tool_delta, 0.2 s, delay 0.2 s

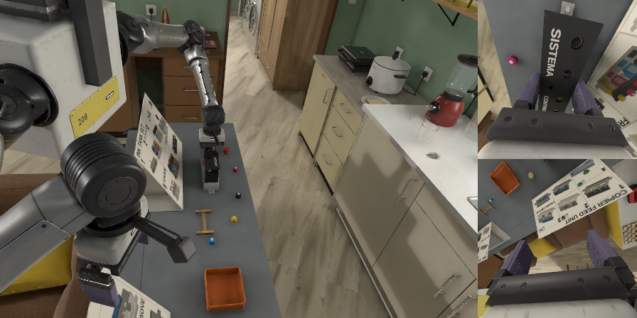R -125 430 277, 0 100 0, -20 0 -98, 94. L -28 811 1046, 1 100 0, -99 1 -15, 56. Base. Camera 1791, 7 62 78, 99 -10 0

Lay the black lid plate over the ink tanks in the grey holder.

L500500507500500500489 B500500500
